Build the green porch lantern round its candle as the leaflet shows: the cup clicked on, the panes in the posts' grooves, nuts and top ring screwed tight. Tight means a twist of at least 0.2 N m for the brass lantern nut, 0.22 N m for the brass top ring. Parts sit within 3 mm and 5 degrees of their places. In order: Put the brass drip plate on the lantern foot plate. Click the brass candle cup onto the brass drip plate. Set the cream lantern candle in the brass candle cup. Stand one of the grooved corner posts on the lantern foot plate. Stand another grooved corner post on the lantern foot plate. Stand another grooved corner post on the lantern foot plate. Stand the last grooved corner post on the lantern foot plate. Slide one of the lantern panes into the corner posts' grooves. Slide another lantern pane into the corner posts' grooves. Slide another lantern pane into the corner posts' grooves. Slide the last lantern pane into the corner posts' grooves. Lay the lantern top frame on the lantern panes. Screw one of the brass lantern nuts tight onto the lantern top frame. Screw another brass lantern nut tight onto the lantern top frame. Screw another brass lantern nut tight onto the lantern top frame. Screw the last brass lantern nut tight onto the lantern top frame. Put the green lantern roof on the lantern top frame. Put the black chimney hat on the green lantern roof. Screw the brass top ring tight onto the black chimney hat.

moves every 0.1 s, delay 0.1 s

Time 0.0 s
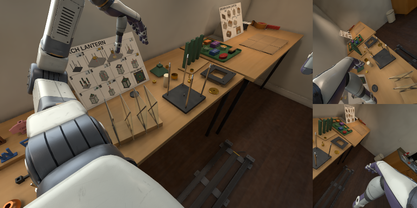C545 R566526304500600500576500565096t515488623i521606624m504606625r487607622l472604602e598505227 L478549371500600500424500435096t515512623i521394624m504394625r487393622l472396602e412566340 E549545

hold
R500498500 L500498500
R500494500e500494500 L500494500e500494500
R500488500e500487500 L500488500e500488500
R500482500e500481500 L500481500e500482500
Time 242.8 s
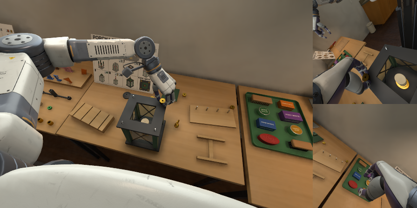C555 R620587296500600500526500597022t515521624i515573625m506543574r490540566l479540559e634549192 L505618336499600500438499578018t516469624i524436625m506436625r490457556l478458551e418559330 E514555

L499500500499558500500t501499500i499499500m500501500
L499500500500536500500t501502499i499496500m500498500
L499500500500494500500t500504500i500495501m500496500
L499500500500459500500m500495500e465499492
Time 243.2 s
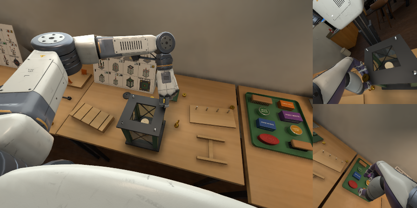C555 R619588296500600500526500597022t515521624i515573625m506543574r490540566l479540559e633549192 L505618336500600500477500597023t517472624i523433625m506434625r490457556l478458551e428560333 E514555

L498500500500445500500t499503500i500498500r500500501l500500501
L499499500500442500500i500499500r500501502l500501501e451494484
L501499499500443500500t499502500r500502506l501502505
L502499499500447499500e464482485
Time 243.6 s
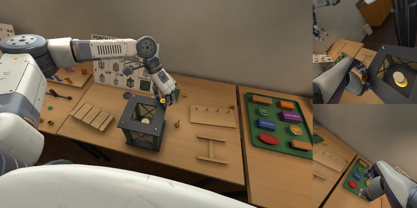C555 R620587296500600500526500597022t515521624i515573625m506543574r490540566l479540559e634549192 L505618336498600500415498552029t516474624i523431625m506430625r490458558l478460552e411557327 E514555

L501499499500455498500e476477489
L500499500500461499500t500501500r500500503l500500502
L500499500500464499500l500500502
L500499499500466499500r500500502e496483497
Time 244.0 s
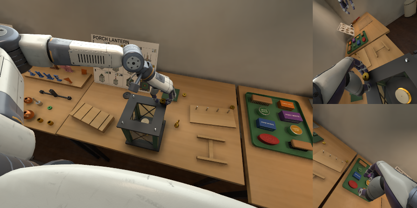C555 R620587296500600500526500597022t515521624i515573625m506543574r490540566l479540559e634549192 L505618336499600500400499496030t515476624i523431626m506430625r490459563l478460557e403549324 E514555

L501500499500466499500r500500502l500500502
L501499499500466500500
L501500500500462500500
L500500501501457500500r500501501l501500501
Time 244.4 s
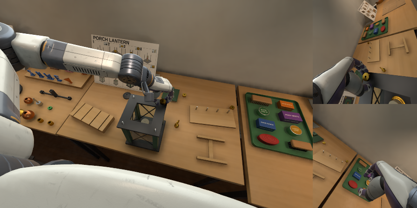C555 R620588296500600500526500597022t515521624i515573625m506543574r490540566l479540559e634549192 L505618336499600499414499449030t515476624i523431626m506430625r490459565l478461559e404549324 E514555

L501500501501452500500e524517512
Re500501500 L501499501501447500500r500501501e539514517
L501500500500444500500
L501500500500443501500e555513518
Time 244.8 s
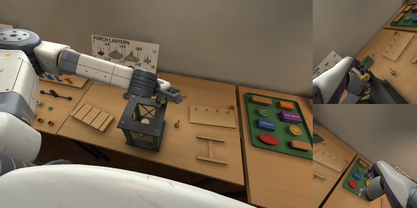C555 R620588296500600500526500597022t515521624i515573625m506543574r490540566l479540559e634549192 L506618336501600500461500408030t515476624i523431626m506430625r490460566l479461559e412554328 E514555

L500500500500451501500
L500500500501471502500
hold
hold
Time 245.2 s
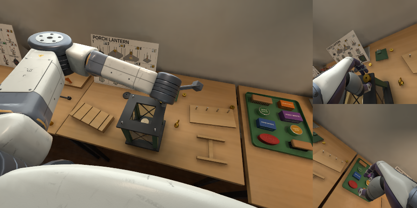C555 R619587296500600500526500597022t515521624i515573625m506543574r490540566l479540559e634549192 L505617336500600500515500401030t515476624i523431626m506430625r490460566l479461559e430559333 E514555

hold
hold
hold
L501500500
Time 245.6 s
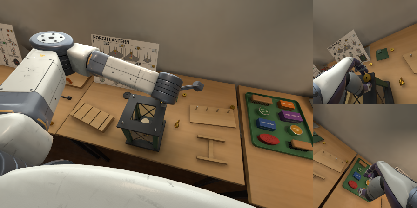C555 R620587296500600500526500597022t515521624i515573625m506543574r490540566l479540559e634549192 L505618336500600500515500401030t515476624i523431626m506430625r490460566l479461559e430559333 E514555

L502500500
hold
hold
hold
L500501500499478499500t500496500i500506500m500505500e522493503
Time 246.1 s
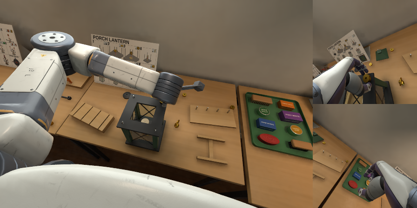C555 R620587296500600500526500597022t515521624i515573625m506543574r490540566l479540559e634549192 L506618336499600500515500401030t515476624i523431626m506430625r490460566l479461559e431559333 E514555

L500500500500462499500e534492505
L501499500501489500500m500505500
L501500500500529501500t499500500i500501500m500501500e478486498
L498500501500552500500t500495499i500503499m500503499r500500499l500500499
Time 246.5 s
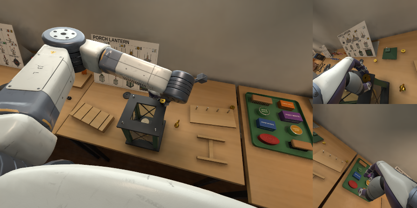C555 R619587296500600500526500597022t515521624i515573625m506543574r490540566l479540559e634549192 L506618336500600500540500408022t515473624i523436626m506435626r490460566l479461559e437556334 E514555

L497500500500557500500t501488497i499506498m500506497r500500497l500500497e447483490
L498500500500558500500t501482495i499509497m500508497
L500499500500557500500t501484496r500500497e449484482
L500499500500554499500t500486496i499510497r500500497l501499498
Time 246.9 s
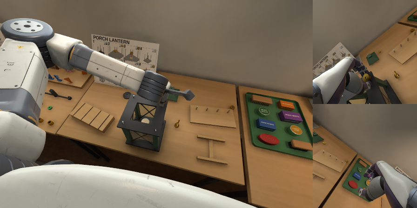C555 R620587296500600500526500597022t515521624i515573625m506543574r490540566l479540559e634549192 L506618336499600500456499410018t516471624i524437625m506439624r490460563l479461557e414549329 E514555

L499500500499551499500l501499498
L499500500499544499500t499489497i499508498m500504499r500500497l501499498
L500499500500536499500t499491498i499506499m500503499r500499497l500500498e495480495
L499500500500531499500t499493498m500503499l500500498
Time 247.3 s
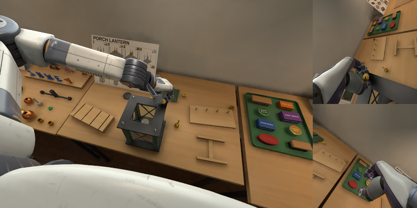C555 R620588296500600500526500597022t515521624i515573625m506543574r490540566l479540559e634549192 L506619336499600500410499457018t516470624i524437625m506438625r490460560l479460554e406542325 E514555

L499500500499529499500t499495499i499505499m500502500r500499497l500500498
L500500501499530500500t499497499i499504498m500501499l500499498e502506502
L500500501500531500500t499498500i499504499m500501500r500499499l500499499e497527502
L499500501500532500500t499499500i499503499r500499501l500500501e497539502
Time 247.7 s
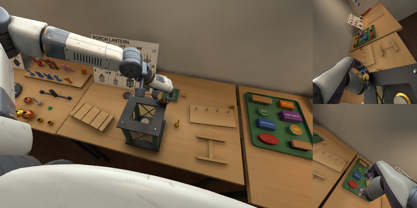C555 R620587296500600500526500597022t515521624i515573625m506543574r490540566l479540559e634549192 L506618336499600500400499493019t516471624i524437626m506438625r490459557l479459552e406540325 E514555

L499500501499534499500t500496499i499505499m500501500r500499502e504542503
L499500500499543500500i499505499
L499500500500552500500t500498499m500501499
L500500500500556500500i499505499l501500501
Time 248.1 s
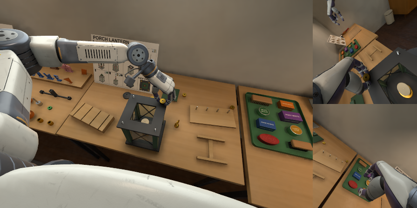C555 R620587296500600500526500597022t515521624i515573625m506543574r490540566l479540559e634549192 L506618336499600500410500543019t515470624i524435626m506437625r490458559l478459553e409555327 E514555

L500500500500558500500t500499500i499503499m500501500l500500501
L499500500500557500500t500499500i500501500l500501500e551502514
L499500500500547500500t500501500i500498500m500499500l500500499
L499500500500507501500t500503500i500496500m500496500
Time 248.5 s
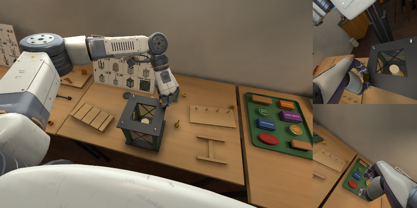C555 R620587296500600500526500597022t515521624i515573625m506543574r490540566l479540559e634549192 L506618336501600500477500597020t515471624i524435626m506437625r490458559l478460554e431559333 E514555

L499501500500468501500t500505500i500494500m500494500e472498494
L497500500500447501500t500505500i500495499m500494500r500500502l500500502
L498499500500443500500t500503500i500498499m500497500l500500503
L500499500500443499500t500501500l500501503e453492483
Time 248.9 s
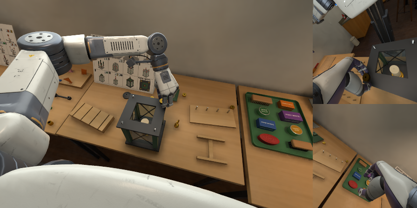C555 R620587296500600500526500597022t515521624i515573625m506543574r490540566l479540559e634549192 L506618336499600500447499585030t515475624i524430626m506431625r490458559l478459553e422558331 E514555

L501500499500445499500r500500502
L501499499500452499500l500500502e472476488
L501499499501460499500r500500502l500500502
L500499500501464499500r500500502
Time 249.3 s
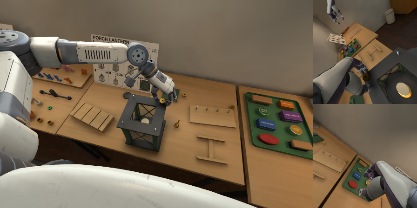C555 R620587296500600500526500597022t515521624i515573625m506543574r490540566l479540559e634549192 L506618336499600500403499526031t515476624i524430625m506430625r490458562l478460556e407553325 E514555

L500500499500466499500l500500501e494482496
L501499499500467499500r500501501l501500501
L501499499500468500500r500501501
L500500500500466500500
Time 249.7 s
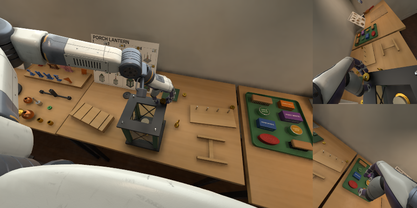C555 R620587296500600500526500597022t515521624i515573625m506543574r490540566l479540559e634549192 L506618336499600500404499472031t515476624i524430625m506430625r490458564l478460558e404545324 E514555

L500500500500460500500r500501501l500501501
L501500500501454500500r500501501
L501500501501449500500r500501501e531514515
L501500501500446500500
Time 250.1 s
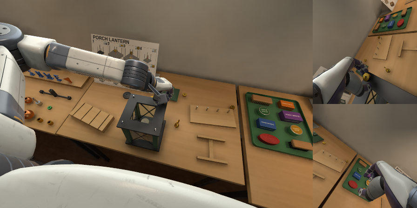C555 R620587296500600500526500597022t515521624i515573625m506543574r490540566l479540559e634549192 L506618336500600500436499423031t515476624i524430625m506430625r490460565l478461559e411552327 E514555

L501500500500444500500e551512518
L501500500500443501500t500497500i500503500m500503500
L501500500500442502500t500496500i500504500m500505500e559507513
L501501499500445502500i500504500e555499509
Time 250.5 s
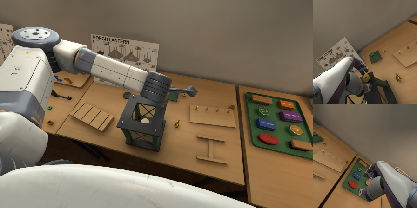C555 R620587296500600500526500597022t515521624i515573625m506543574r490540566l479540559e634549192 L506618336501600500500500400030t515476624i524430625m506431625r490460566l478461559e426556332 E514555

L500500499501480502500t500497500i500504500m500504500
L500500500500522501500t500499500i499500500m500501500e486483499
L498500500499549501500t501494499i499501500m500502499r500500499l501500499
L498499500499557500500t501488497i499504499m500505498r500500497l501500497e448482490
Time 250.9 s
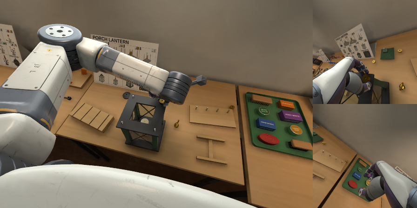C555 R619588296500600500526500597022t515521624i515573625m506543574r490540566l479540559e633549192 L506618336500600500529500404023t515473624i524435625m506436625r490460566l478461559e434554334 E514555

L498500500500558500500t501484495i499506498m500506497
L499500501500557500500t500486496r500500497l501500497e448485482
L499500501500554500500t499485496i500506499m500507498r500500497l501499497
L499500501499551499500i500506499
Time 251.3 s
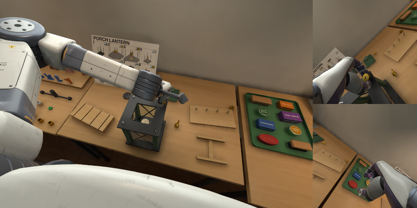C555 R620587296500600500526500597022t515521624i515573625m506543574r490540566l479540559e634549192 L506618336499600500442499418018t518470624i523437624m506437624r490460562l479461556e411546328 E514555

L499500501499545499500t498486496r500500497l500500498e481482489
L500500501499538499500t498487496r500500497l500500498
L500500501500531499500t498490497i499505499m500506498l500500498
L500500501500528499500t498491498i499504499r499499498l500499498
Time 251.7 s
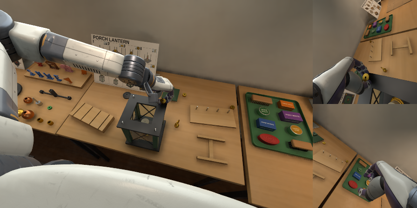C555 R620587296500600500526500597022t515521624i515573625m506543574r490540566l479540559e634549192 L506618336499600500406499465017t517469624i524437625m506437625r491460559l479461553e406539324 E514555

L500500502500528500500t498492498
L500500502499529500500t498493498i500503499m500505498l500499499e498519502
L500500501499531500500t497493498r500499499l500499499e498537503
L500500501499531499500t497494498i500502499m500504498e501542504
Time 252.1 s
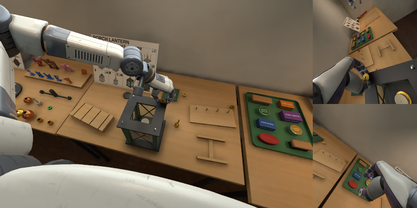C555 R620587296500600500526500597022t515521624i515573625m506543574r490540566l479540559e634549192 L506618336499600500400499505018t517470624i524437625m506437625r490459557l479459552e406544325 E514555

L500500501500538500500r500498499l500499499e511539506
L500500501500549500500t498494498
L500500501499555500500t498492498i499504499m500506498
L500500501499557500500t499491498e546510516
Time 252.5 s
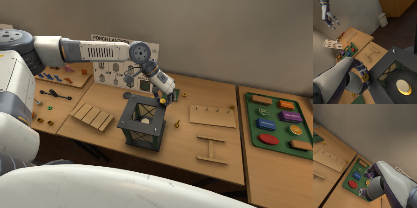C555 R620587296500600500526500597022t515521624i515573625m506543574r490540566l479540559e634549192 L506618336499600501415499552018t517470624i524436625m507436625r490458556l478458551e411556328 E514555

L500500501500557500500t499496499i500502500m500503499
L500500500500556500500t500501500i500499500m500499500e550500512
L500500500500525501500t500503500i500497500m500497500
L500500500500482501500t500504500i500495500m500496500
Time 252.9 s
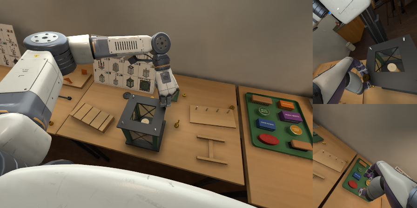C555 R620588296500600500526500597022t515521624i515573625m506543574r490540566l479540559e634549192 L506618336501600500479500598019t517470624i524436625m507436625r490457556l478458551e430559333 E514555

L499500500500469501500e475499495
L498499500500482500500i500499500m500497500r500501501l500500501
L500499500500495500500t499502500i500499500r500500503l500501501
Lr500501504l501502505
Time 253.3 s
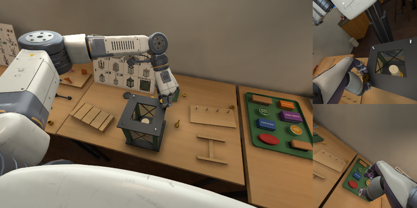C555 R620587296500600500526500597022t515521624i515573625m506543574r490540566l479540559e635549192 L506618336500600500458500591027t517474624i524432625m507432625r490458556l478458551e425558332 E514555

Lt499502500r500501507l501503505
L500500501500493500500i500499500l501501506
L499500500500473500500r500501505
L498501500500454500500r500500502l500500503e463495488
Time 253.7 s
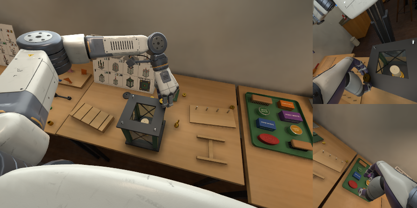C555 R620587296500600500526500597022t515521624i515573625m506543574r490540566l479540559e634549192 L506618336500600500450500587030t516476624i524431625m507431625r490459564l479461557e420558331 E514555

L499500500500446500500t499500500r500500502
L500499500501447500500r500500501e463483485
Re499499500 L501499499501455499500e477472490
L501499499500463499500e490460494
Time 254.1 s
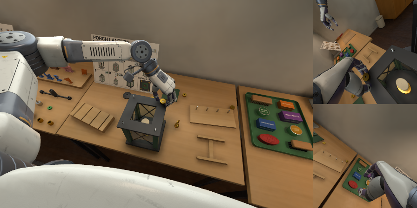C555 R620587296500600500526500597022t515521624i515573625m506543574r490540566l479540559e634549192 L506618336499600500405499532031t515476624i524430625m507431625r490459566l479461559e407551326 E514555

L500500500500467499500
L500500500500469500500e499472497
L500500499500470500500
L500499499500470500500
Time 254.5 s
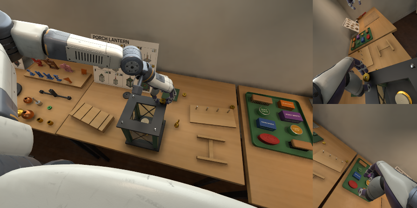C555 R620587296500600500526500597022t515521624i515573625m506543574r490540566l479540559e634549192 L506618336499600500400499491031t515476624i524430625m507431625r490460566l479461559e406540325 E514555

L500500500500469500500
L500500500500464500500
L500500501501458500500
L501499501501452500500e523517512
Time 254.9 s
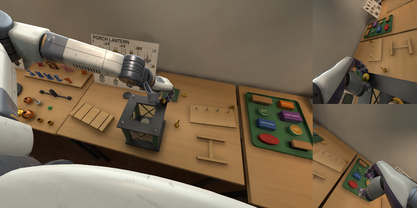C555 R620587296500600500526500597022t515521624i515573625m506543574r490540566l479540559e634549192 L506618336499600499418499442031t515476624i524430625m507431625r490460566l479461559e407545326 E514555

Re501501500 L501500501501447500500
L501500500500444500500
L502499500500443500500
L501501500500443501500t500496500i500504500m500504500e555515514
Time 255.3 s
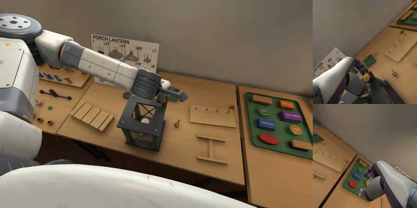C555 R620587296500600500526500597022t515521624i515573625m506543574r490540566l479540559e634549192 L506618336501600499480500402031t515476624i524430625m507431625r490460566l479461559e424551332 E514555

L500501500500443502500e555508510
L500501499500460502500m500504500
L501500499500501502500t500501500i500499500m499500500
L499501500500537501500t501496499i500501499m500501499r500500499e470486497
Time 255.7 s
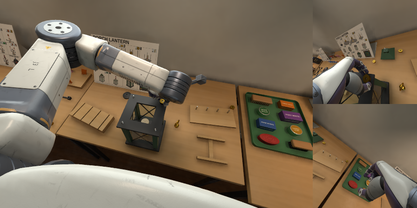C555 R619588296500600500526500597022t515521624i515573625m506543574r490540566l479540559e634549192 L506618336501600500542500409024t515473624i524434625m507435625r490460566l479461559e437553334 E514555

L497500500500555500500t501489498i499505499m500505499r500500497l501500498
L498499499500558500500t501483495i499508498m500508497l501500497
L499500500500558501500t500484496r500500497e446486484
L499500501500557500500t499485496i499506499m499506498r500500497l501500497
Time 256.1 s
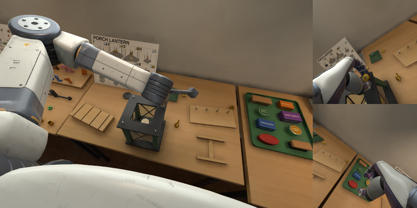C555 R620588296500600500526500597022t515521624i515573625m506543574r490540566l479540559e634549192 L506619336500600500480500402018t517471624i523437624m507437624r490460564l479461558e423549332 E514555

L499499501499553500500r500500497e461482483
L499500501499549499500r500500497l500500498
L499500502500541499500t499487496m500507498r500500497l500500498
L499500502500533499500t498489496l500500498
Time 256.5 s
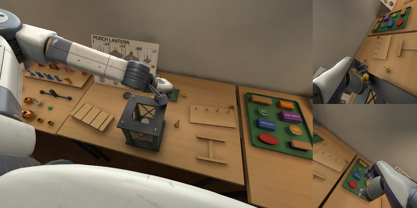C555 R620588296500600500526500597022t515521624i515573625m506543574r490540566l479540559e634549192 L506619335499600500418499443017t518469624i523437625m506437624r490460560l479461555e408542326 E514555

L500500502500529500500t498490497i500505498m500506498r500499497l500499498
L500500502499527500500t498492498m500505498
L500500502500527499500i500504499l500499499e500511501
L500499502500528499500t498490497m500505498r499499499l500499499e493532501
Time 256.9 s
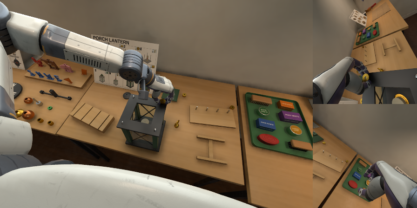C555 R620588296500600500526500597022t515521624i515573625m506543574r490540566l479540559e634549192 L506618336499600500401499483018t517470624i523437624m506437625r491459557l479460552e408535325 E514555

L499499502499530499500t498489497e495541502
L500500502499532500500t498488497i499506499m500506498r499499499l500499499e502539505
L501500502499540500500e514541507
L501500501500550500500t498490497r500499499
